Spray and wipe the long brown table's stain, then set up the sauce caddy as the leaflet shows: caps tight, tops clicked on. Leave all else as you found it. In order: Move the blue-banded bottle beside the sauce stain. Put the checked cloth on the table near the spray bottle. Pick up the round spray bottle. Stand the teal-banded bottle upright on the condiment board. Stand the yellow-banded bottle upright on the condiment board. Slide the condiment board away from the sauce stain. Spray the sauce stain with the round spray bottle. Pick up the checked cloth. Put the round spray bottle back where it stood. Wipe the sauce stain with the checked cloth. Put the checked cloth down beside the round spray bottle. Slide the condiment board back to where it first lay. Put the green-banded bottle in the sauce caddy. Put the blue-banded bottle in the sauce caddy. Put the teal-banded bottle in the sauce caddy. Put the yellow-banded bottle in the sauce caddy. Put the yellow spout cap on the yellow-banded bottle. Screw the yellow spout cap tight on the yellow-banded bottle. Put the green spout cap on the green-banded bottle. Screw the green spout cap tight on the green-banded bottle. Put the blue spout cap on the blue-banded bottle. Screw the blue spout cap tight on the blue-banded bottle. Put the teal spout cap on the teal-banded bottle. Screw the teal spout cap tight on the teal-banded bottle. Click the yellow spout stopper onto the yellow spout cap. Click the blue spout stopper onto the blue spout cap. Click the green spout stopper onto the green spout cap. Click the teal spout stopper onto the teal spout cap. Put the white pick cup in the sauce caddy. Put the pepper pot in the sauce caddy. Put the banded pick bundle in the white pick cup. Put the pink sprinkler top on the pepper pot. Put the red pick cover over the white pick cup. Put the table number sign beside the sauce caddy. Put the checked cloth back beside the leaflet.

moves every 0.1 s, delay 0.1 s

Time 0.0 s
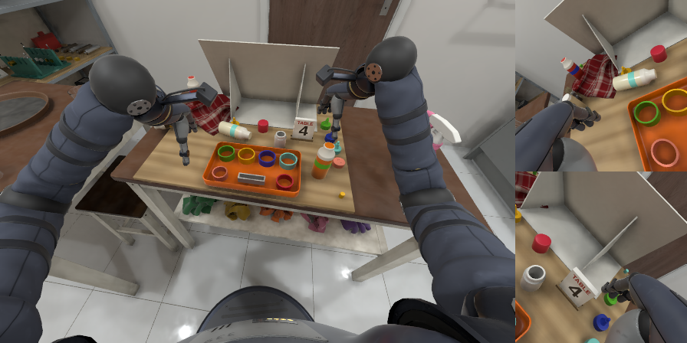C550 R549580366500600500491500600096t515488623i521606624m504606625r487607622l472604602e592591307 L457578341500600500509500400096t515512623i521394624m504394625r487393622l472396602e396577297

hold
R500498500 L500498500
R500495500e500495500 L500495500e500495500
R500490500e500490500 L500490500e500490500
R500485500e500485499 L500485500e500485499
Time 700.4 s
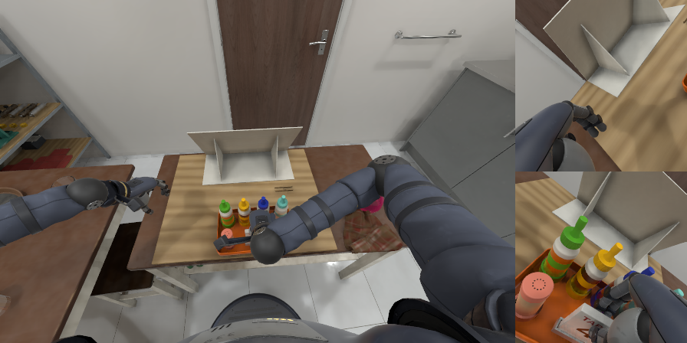C550 R498649313497600501495499600006t515536624i524557625m506558625r490543556l478541551e573583319 L415638335500600500470500405059t515490625i524416625m507416626r490460566l478461560e363562251

hold
hold
hold
hold
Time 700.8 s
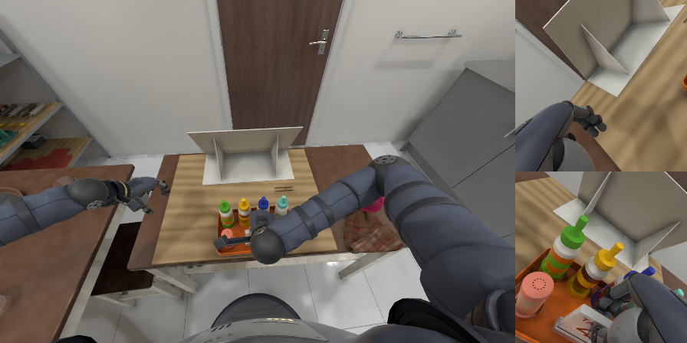C550 R498649312498600500495500600007t515536625i524557625m506558625r490543556l478541551e573583319 L415638334500600500470500405059t515490625i524416625m507416626r490460566l478461560e363562250

R500496500
R500493500
hold
hold
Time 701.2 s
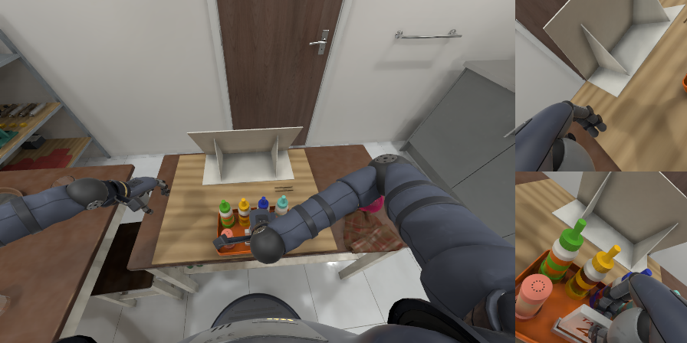C550 R498647312497600500495499600007t515536625i524557625m506558625r490543556l478541551e573582319 L415638334500600500470500405059t515490625i524416625m507416626r490460566l478461560e363562250

hold
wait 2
R501502501498500500500
R501504501497501500500
R501505501
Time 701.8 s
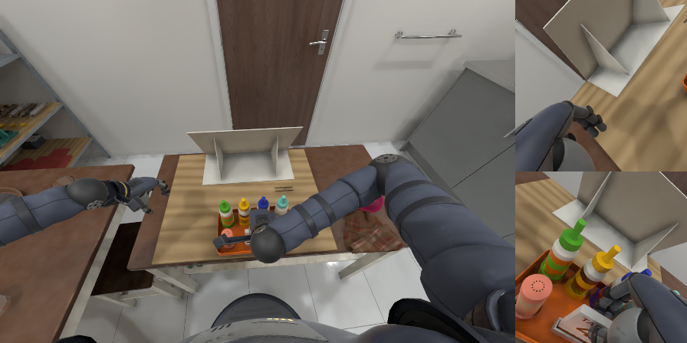C550 R498647312498600499495501600007t515536625i524557625m506558625r490543556l478541551e573582319 L415638334500600500470500405059t515490625i524416625m507416626r490460566l478461560e363562250

R500505500
R500505500
R500506500
R500506500
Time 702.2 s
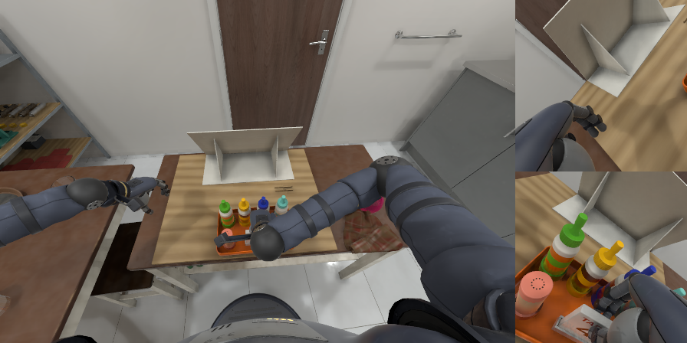C550 R498649312498600498495502600007t515536625i524557625m506558625r490543556l478541551e574583318 L415638334500600500470500405059t515490625i524416625m507416626r490460566l478461560e363562250

R500506500
R500505500
R500505500
R500505500
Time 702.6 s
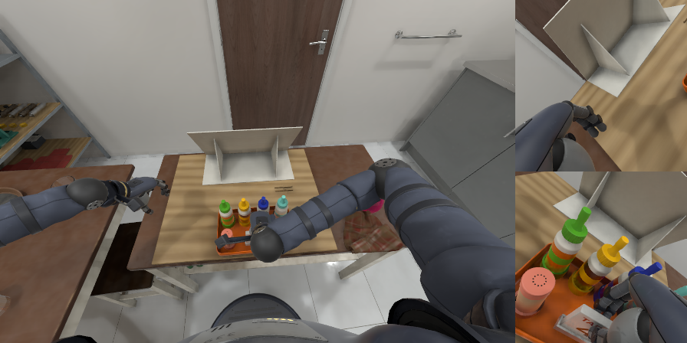C550 R498652313498600498495502600007t515536625i524557625m506558625r490543556l478541551e574585318 L415638334500600500470500405059t515490625i524416625m507416626r490460566l478461560e363562250

R500506500
R500504500e498499501
R500500500t504521492m500493497
Re501502499
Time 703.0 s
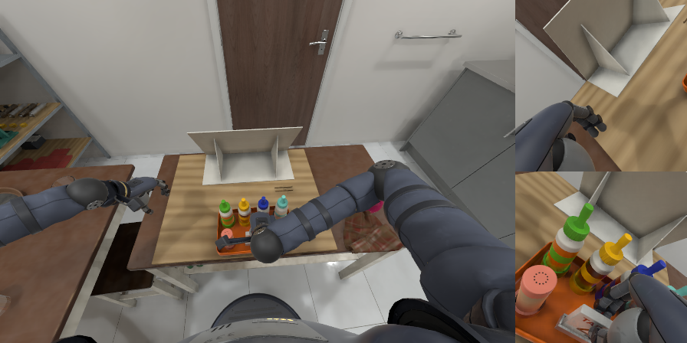C550 R498653313497600498495502600007t515535625i524556625m506558624r490543556l478541551e573585318 L415638335500600500470500405059t515490625i524416625m507416626r490460566l478461560e363562251

hold
hold
hold
hold
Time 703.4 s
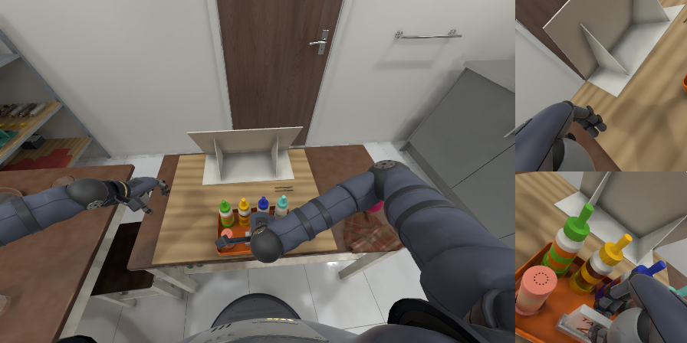C550 R498653313497600498495502600007t515535625i524556625m506558625r490543556l478541551e574585317 L415638335500600500470500405059t515490625i524416625m507416626r490460566l478461560e363562250

Rt504520493i497487495
R501500500t502510497i499494498m500497499
Rt500499500i501500500m500501500
Rt500498500i500501500m500502500
Rt500498500i500503500m500503500
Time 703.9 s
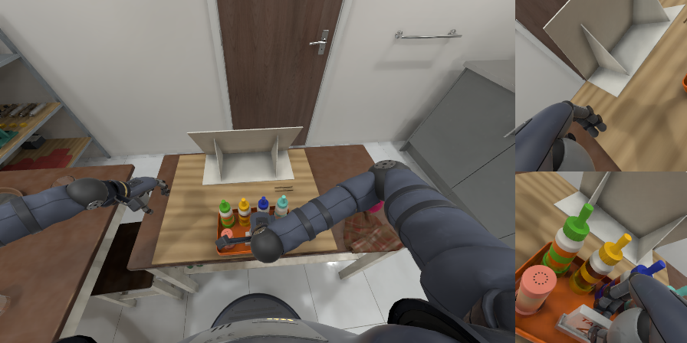C550 R498653313497600498495502600009t515534625i525557625m507559625r490543556l478541551e574585317 L415638335500600500470500405059t515490625i524416625m507416626r490460566l478461560e363562250

Rt500497500i500504500m500504500
Rt500492500i500509500m500508500r500498502l500499501
Rm500506500r500499504l500499503
Rt500496499r500497504l501498506
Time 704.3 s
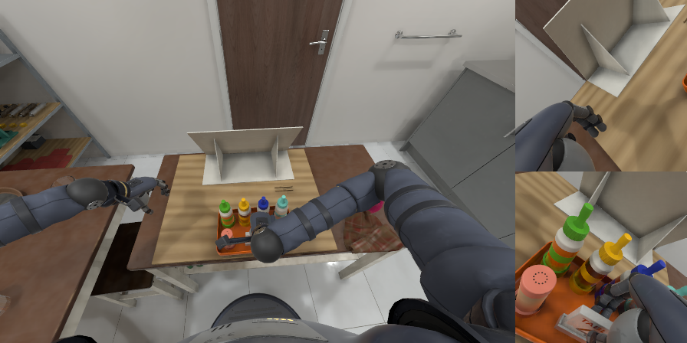C550 R498653313498600498495502600022t515528625i524564625m507565625r490542557l478541551e574585317 L415638334500600500470500405059t515490625i524416625m507416626r490460566l478461560e363562250

Rr500499506
Rr500499503
Rr500500502l500500502
Rr500500502l500500502
R500489500
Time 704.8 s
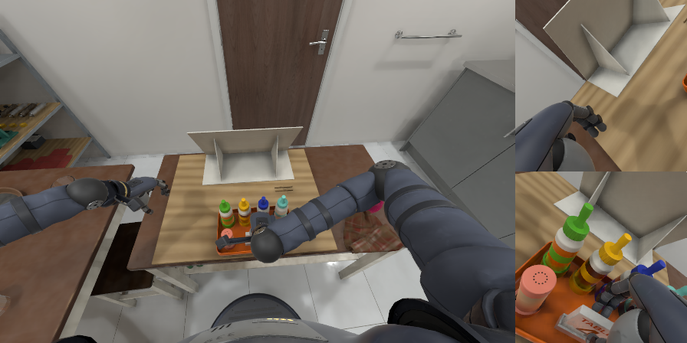C550 R498653313497600498495502600026t515526624i524567625m507567625r490540563l479539557e574585317 L415638334500600500470500405059t515490625i524416625m507416626r490460566l478461560e363562250

R500471500t500498500i499502500m500502500r500500502l500500502
R504458503500503500500t500496500i499504500m500504500r500500502e503480507
R509454506499508499500t500498500i500502500m500502500e504478507
R514454510500512499500t500493500i500507500m500507500e508479506
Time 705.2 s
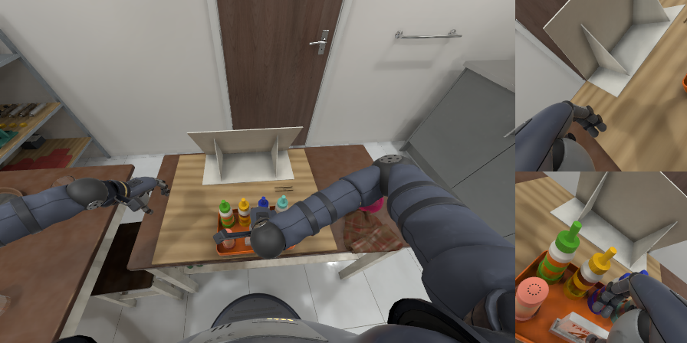C550 R499643313497600498497502600030t515524624i523569625m507569625r490540565l478539560e575581319 L415638334500600500470500405059t515490625i524416625m507416626r490460566l478461560e363562250

R518455513500515500500t500498500i500502500m500503500e510477505
R525462518500513500500t500491500i500509500m500509500e518464504
R532471523500508499500t500498500i500503500m500503500e532458499
R539484526500502499500t500492500i500508500m500507500e546469487
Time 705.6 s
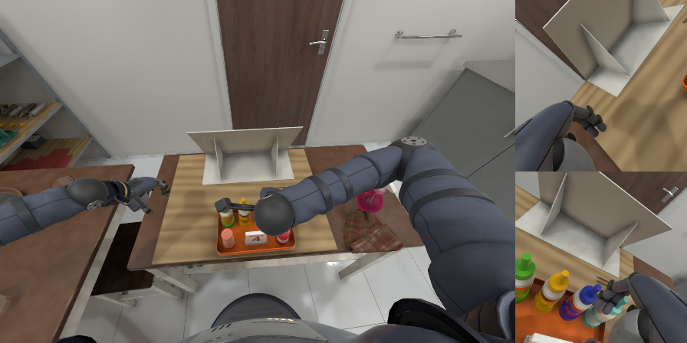C550 R507624319497600498516502599041t515519624i524575625m507575625r490540566l478539560e580569321 L415638334500600500470500405059t515490625i524416625m507416626r490460566l478461560e363562250

R542498527500496500500t500499500i500501500m500501500e555481476
R544506528500492500500t500493500i500506500m500506500
R544509528500491500500t500499500i500499500m500501500
R543510528501490499500t500494500i500506500m500506500
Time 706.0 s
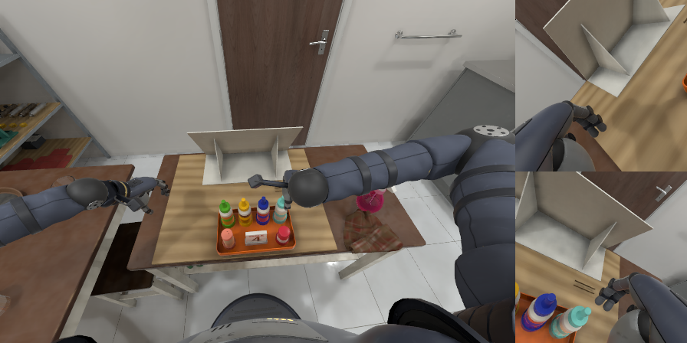C550 R524622330498600498512502599052t515514624i524581625m507581625r490540566l478539560e602559312 L415638334500600500470500405059t515490625i524416625m507416626r490460566l478461560e363562250

R542510528501490499500t501500500i500501500m499500500
R543509528501491500500t500494500i500506500m500506500e533492464
R543509528500491500500t500499500i500500499m500500501
R544510523500491500500t500494500i500505500m500505500
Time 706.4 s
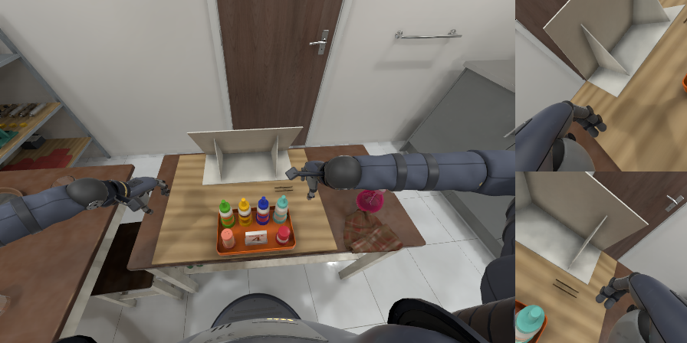C550 R542626343499600498498502600060t515510624i524585626m506584625r490540566l478539560e619557296 L415638335500600500470500405059t515490625i524416625m507416626r490460566l478461560e363562250

R546512517501491500500t500499500i500501500m500499500
R546515502501492500500t500496500i500504500m500504500
R543516485501493500500
R539516471501495500500
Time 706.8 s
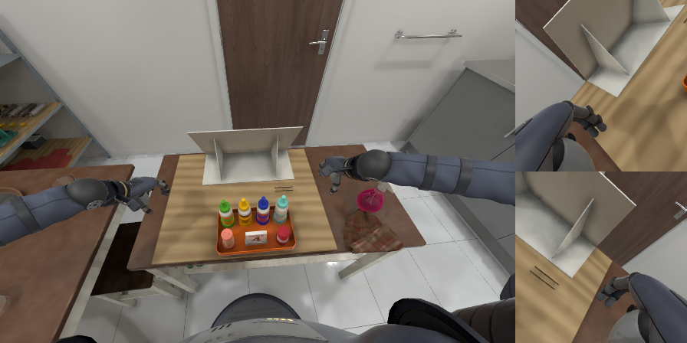C550 R561631349499600498485502599067t515506624i524588625m506587625r490540566l478539560e629556282 L415638334500600500470500405059t515490625i524416625m507416626r490460566l478461560e363562250

R536515465500496500500
R534515463500497500500
R533515463500497499500
R533516463500497499500
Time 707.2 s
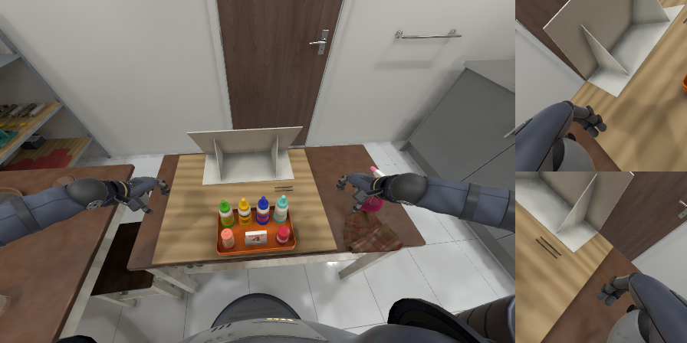C550 R578638336500600499479501598071t515504624i524590625m506590626r490540566l478539560e636555262 L415637335500600500470500405059t515490625i524416625m507416626r490460566l478461560e363562250

R533516463500497500500
R530518467500497500500
R526522472500497500500e500497476 Le500499500
R517518482
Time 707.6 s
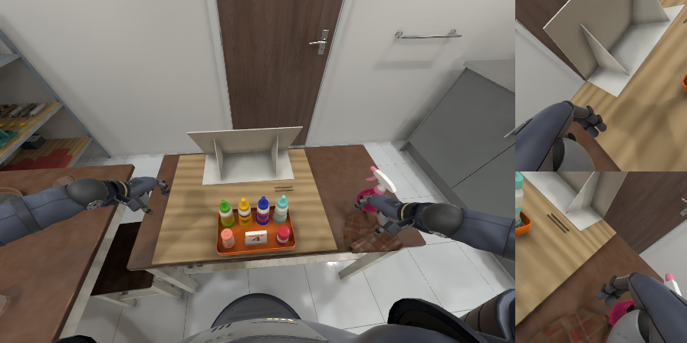C550 R591645320500600499474501597071t515504624i524590625m506590626r490540566l478539560e638551244 L415637335500600500470500405059t515490625i524416625m507416626r490460566l478461560e363562251

R507509493
hold
R499500500
hold
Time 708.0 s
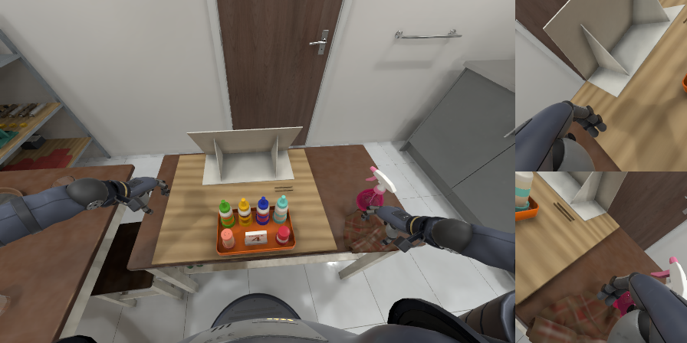C550 R596650316500600500472500596071t515504624i524590625m506590626r490540566l478539560e638552240 L415638334500600500470500405059t515490625i524416625m507416626r490460566l478461560e363562250

Rt500499501i500502501
Rt500495501i499506501m499503500r500499505l501499501
Rt500490500i498507501m499509500r499503528l501498516
Rt501487499i498511499m498513500r497530551l499512539
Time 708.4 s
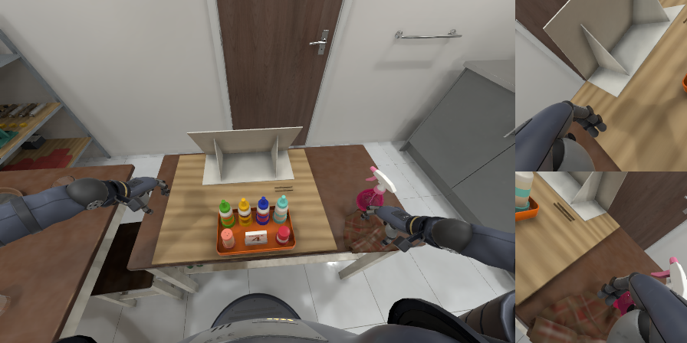C550 R596650316500600499473501596078t515500625i523595626m506592626r490539570l479538561e638552241 L415638335500600500470500405059t515490625i524416625m507416626r490460566l478461560e363562251

Rt501490498m498512500r496556547l493546545
Ri499506498r497561524l492565524
Rt500498499r501534505l495547504
Rm500501500r501513499l499523493
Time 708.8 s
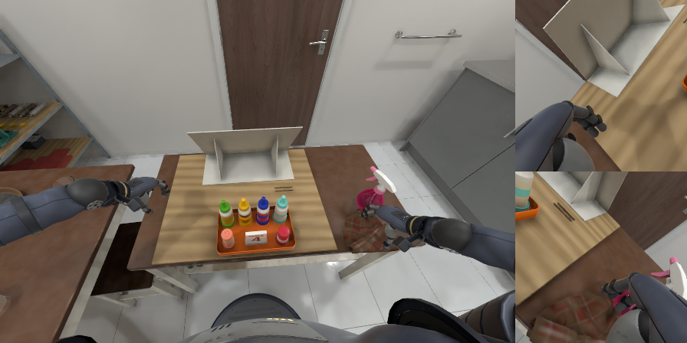C550 R596650316500600499473501596096t515489623i521603625m504605626r486597623l472591608e638552241 L415638335500600500470500405059t515490625i524416625m507416626r490460566l478461560e363562250

Rr501506499l500508496
hold
hold
hold
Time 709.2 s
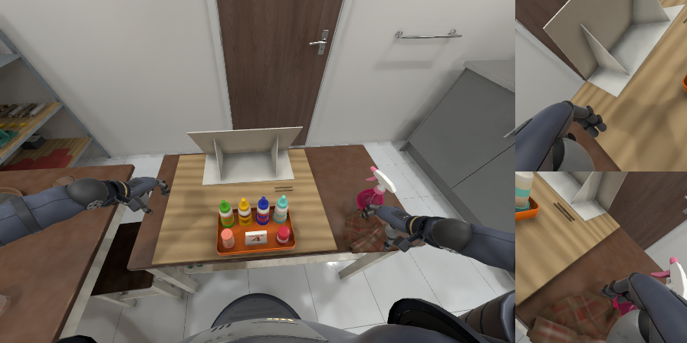C550 R596650316500600499473501596096t515488623i521602625m504606626r488606622l472604602e638552241 L415638335500600500470500405059t515490625i524416625m507416626r490460566l478461560e363562250

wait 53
R502515501500496500500t500511502i500495500m500494500r500493500l500495503
R505529502500493500500t500515502i500490500m500489500r500488500l501491505
R506534503500493500500t500516501m500489499r500488500l501491504
R504531503500495500500t500510500i500495498m500489499r500488500l501491504
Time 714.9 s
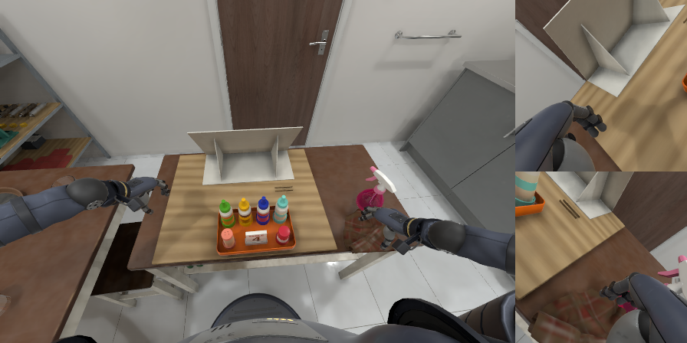C550 R597656316500600499468501595086t515497624i521596627m504600626r488599622l472600605e638553245 L415638335500600500470500405059t515490625i524416625m507416626r490460566l478461560e363562251

R502527501501497500500t500504500i500494499m500495500r500495500l500493503
R500522500t500502500i500496500m500495500r500495500
R499513499t500503500i500499500m500499500
Rt500510500i500499500m500498500r500496500l500498500
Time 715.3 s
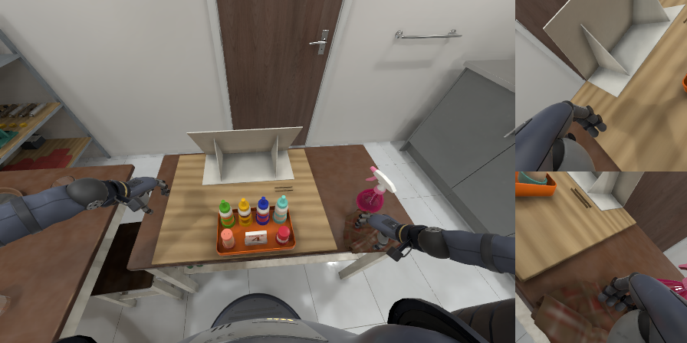C550 R598668317500600500463500593067t515506625i521588625m504590625r488589622l472590609e637556257 L415638335500600500470500405059t515490625i524416625m507416626r490460566l478461560e363562250

Rt500502500r500496500l500496500
Rt500507500i500494500m500496500r500495500l500495500
Rt500509499i500491500m500495500r500495500l500496500
Rt500506499i500494500r500496500l500497500
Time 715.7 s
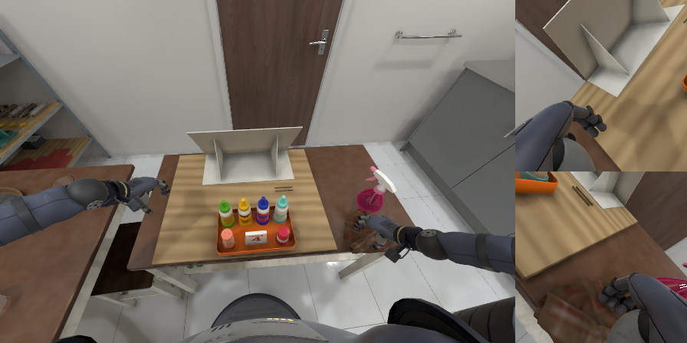C550 R598669317500600500463500593059t515512625i521586625m504588625r488584622l473585609e636556258 L415638335500600500470500405059t515490625i524416625m507416626r490460566l478461560e363562251

Rt500503500i500496500m500496500r500495500l500496500
Ri500497500m500496500r500494500l500495500
R500500500t500499500i500498500l500495500
R500501500m500497500r500496500l500496500
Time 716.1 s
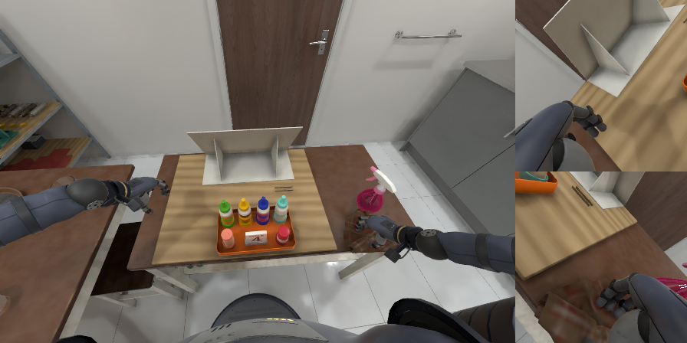C550 R598669317500600500463500593047t515518624i521578625m504582625r488578622l473579609e636556258 L415638334500600500470500405059t515490625i524416625m507416626r490460566l478461560e363562250

Ri500499500r500497500
hold
Rt500504500i500497500m500498500l500499500
R500501500t500512498i500493499m500496499
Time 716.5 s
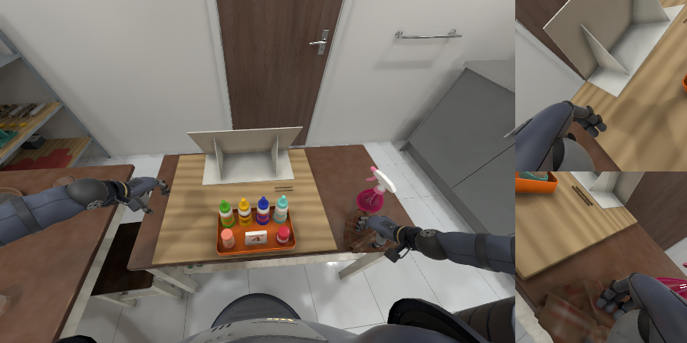C550 R598669317500600500463500593046t515518624i521577625m504579625r488573622l473576609e636556258 L415638334500600500470500405059t515490625i524416625m507416626r490460566l478461560e363562250

Rt501520496i500489498m500494499r500499500l500498500
Rt501521495i500488498m500493499r500497500l500497500
Rt501515496i500491498m500493499r500496500l500496500
R500501499t501509498i500493499m500493499r500495500l500495500
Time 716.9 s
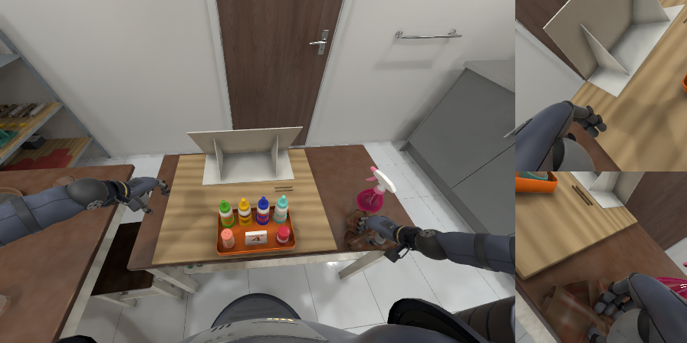C550 R598669317500600500463500593019t516536621i521566624m504573624r488572622l472574609e636556259 L415638334500600500470500405059t515490625i524416625m507416626r490460566l478461560e363562250

Rt501506499i500494499m500494499r500495500l500495500
Rm500495500r500495500l500495500
Rt500504499i500496499m500496500r500495500l500495500
Rt500505499i500495499m500496500r500496500l500496500
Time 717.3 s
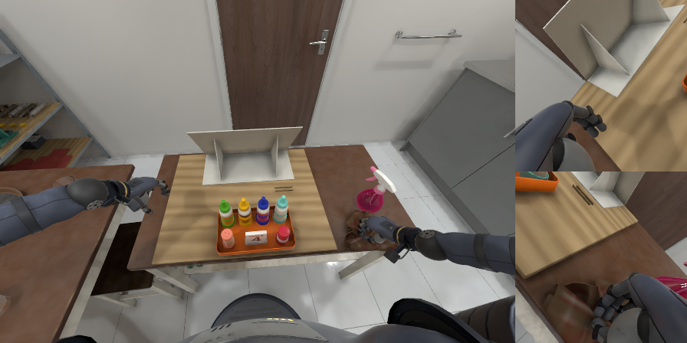C550 R598670317500600500463500593002t517545619i521559623m504565623r488566622l472567610e636556259 L415638335500600500470500405059t515490625i524416625m507416626r490460566l478461560e363562250

R500501500r500497500l500497500
Rt500506498i500494499m500497500r500497500l500497500
R500501500t500507498i500493499m500497500r500497500
Ri499492498r500497500l500497500
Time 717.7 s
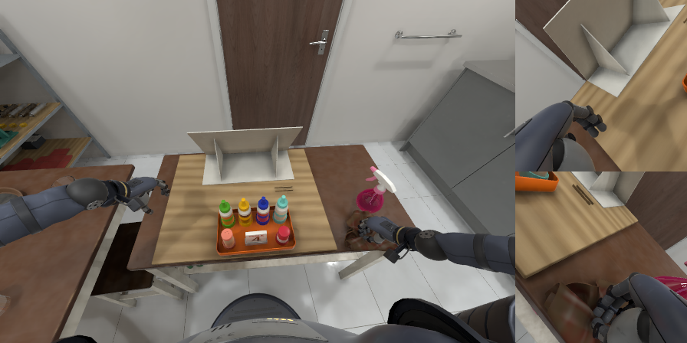C550 R598670317500600500463500593000t517545620i521559624m504561623r488561622l472563610e636556259 L415638335500600500470500405059t515490625i524416625m507416626r490460566l478461560e363562250

Rt501508497i499491497m500497499r500497500
R500501500t501509496i499490497m500497499r500497500l500497500
hold
R500501500m500498500
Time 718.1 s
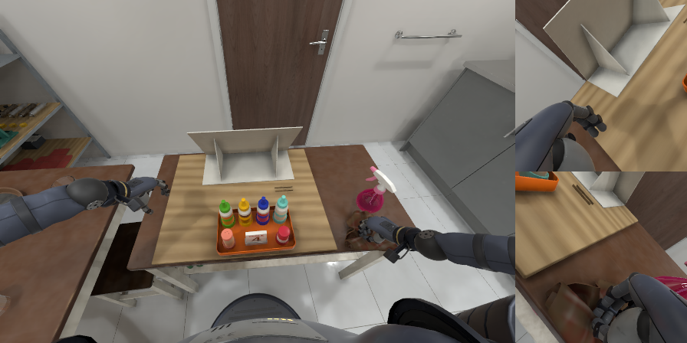C550 R598670317500600500463500593000t516546620i520559624m504558623r488558622l472559610e636556259 L415638335500600500470500405059t515490625i524416625m507416626r490460566l478461560e363562250

Rt501510496m500498500r500499500l501499500
Ri500489497r500498500
R500501500t501511496m500497500l500499500
Ri500488496l500498500
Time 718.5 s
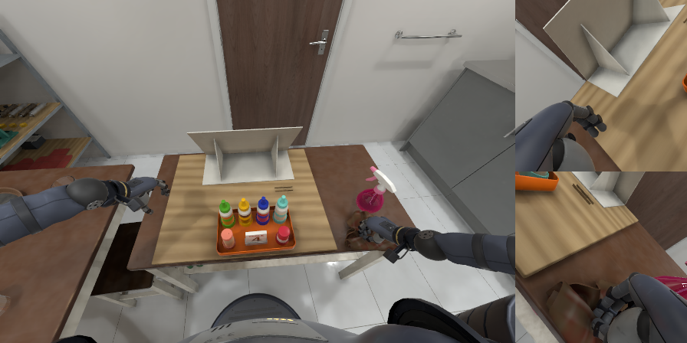C550 R598670317500600500463500593000t516545620i521558625m504557623r488556622l473558610e636557260 L415638334500600500470500405059t515490625i524416625m507416626r490460566l478461560e363562250

Rt501512495m500497499r500498500
Rt501512495i499487495m500497499l500498500
R500501500t501512495
hold
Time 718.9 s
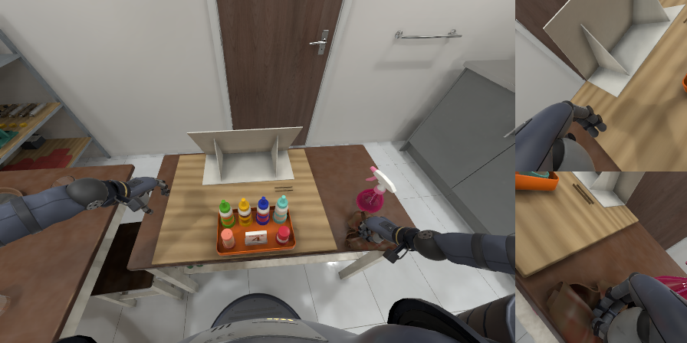C550 R598671317500600500463500593000t516546621i521558625m504555623r488554622l472555610e636557260 L415638335500600500470500405059t515490625i524416625m507416626r490460566l478461560e363562250

Rr500499499
hold
R500501499t502512495r500499500
Rm500497499l500499500
R500501500
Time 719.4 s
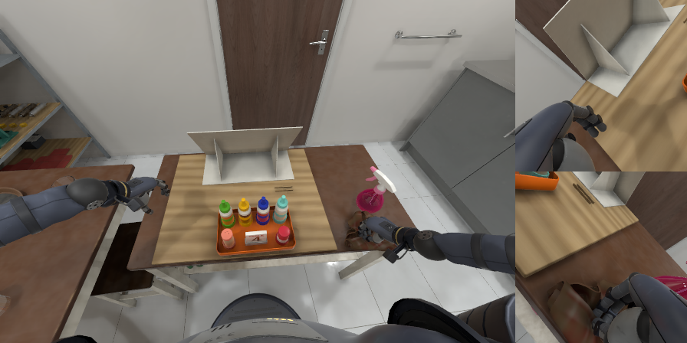C550 R598671317500600500463500593000t516546621i521558625m504555624r488553621l472555610e636557260 L415638335500600500470500405059t515490625i524416625m507416626r490460566l478461560e363562250

hold
R500501500i499486495
hold
Rt502513494
R500501500r500499500
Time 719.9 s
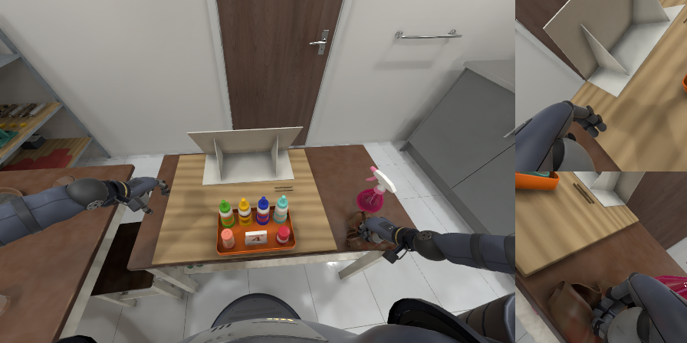C550 R598671317500600500463500593000t516546621i521558626m504554624r488553622l472554610e636557261 L415638335500600500470500405059t515490625i524416625m507416626r490460566l478461560e363562251

hold
hold
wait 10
R501490500
R500481500
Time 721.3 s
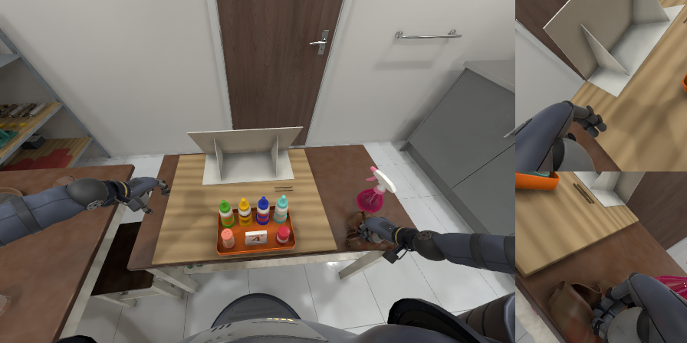C550 R598671317500600500463500593000t516546621i521558626m504554624r488552622l472554610e636557261 L415638335500600500470500405059t515490625i524416625m507416626r490460566l478461560e363562251

R497476502
R494476503
R493476505
R492473507499500500500
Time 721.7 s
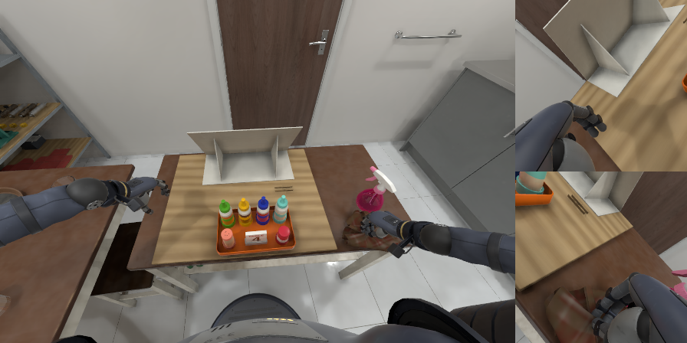C550 R596661318500600500463500593000t516546621i521558626m504554623r488552622l472554610e637555251 L415638335500600500470500405059t515490625i524416625m507416626r490460566l478461560e363562251

R489467509e501490491 Le499500500
R486463511e500491494
R483463514500498500500e500496496
R482463520500497500500e501500503
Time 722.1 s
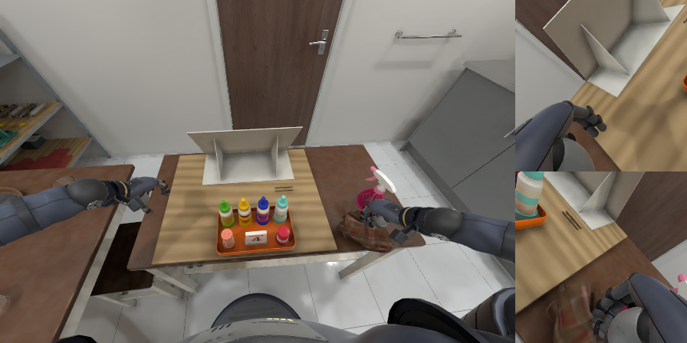C550 R591647322500600500463500593000t516546621i521558626m504554623r488552622l472554610e638552247 L415638335500600500470500405059t515490625i524416625m507416626r490460566l478461560e363562251

R480467523499496500500
R479469526500495500500
R479470527500494500500
R478469527500494501500
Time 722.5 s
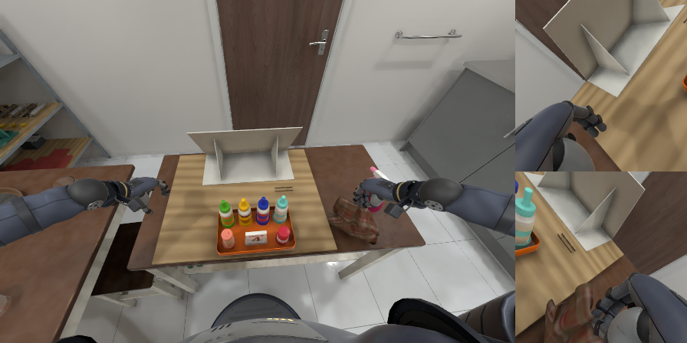C550 R583633332500600499457501590000t516546621i521558626m504554623r488552622l472554610e637552250 L415638334500600500470500405059t515490625i524416625m507416626r490460566l478461560e363562250

R478469527500494501500
R484477520500495500500
R492490509
R498498502
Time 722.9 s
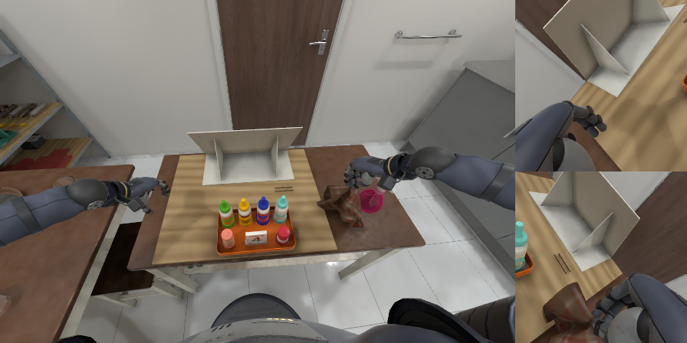C550 R575622341500600499450501586000t516546621i521558626m504554623r488552622l472554610e636553260 L415638334500600500470500405059t515490625i524416625m507416626r490460566l478461560e363562250

hold
hold
hold
hold
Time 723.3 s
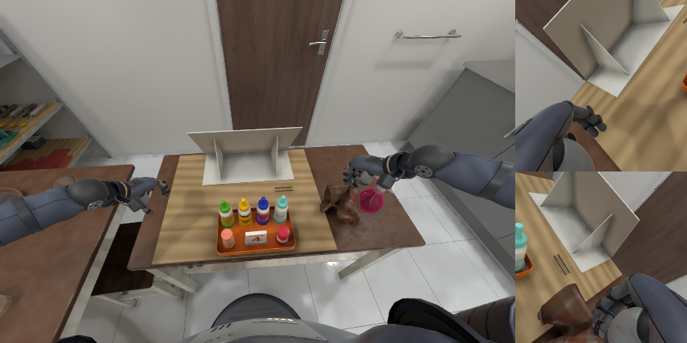C550 R575622341500600499450501586000t516546621i521558626m504554623r488552622l472554610e636553261 L415638335500600500470500405059t515490625i524416625m507416626r490460566l478461560e363562251

R501501500
hold
hold
hold
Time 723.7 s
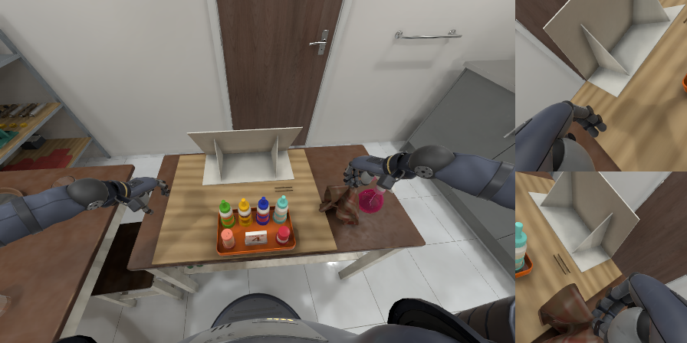C550 R575622341500600499450501586000t516546621i521558626m504554623r488552622l472554610e636553261 L415638335500600500470500405059t515490625i524416625m507416626r490460566l478461560e363562251

hold
hold
hold
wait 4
R498478504500499500500
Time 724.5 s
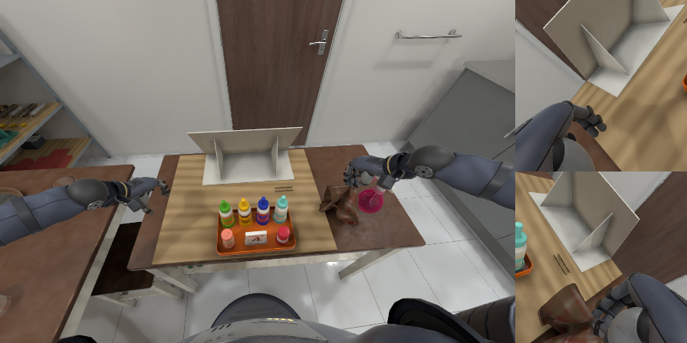C550 R575622341500600499450501586000t516546621i521558626m504554623r488552622l472554610e636553261 L415638334500600500470500405059t515490625i524416625m507416626r490460566l478461560e363562251

R496457507
R494448508501498500500
R494449507
R494449507500498500500
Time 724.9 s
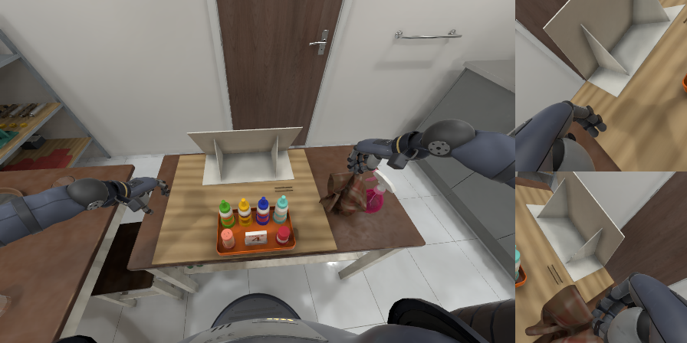C550 R573605344500600500448500585000t516546621i521558626m504554623r488552622l472554610e636552261 L415638335500600500470500405059t515490625i524416625m507416626r490460566l478461560e363562251

R493450508
R487452509500498500500
R479455509500498500500
R468464508500498500500
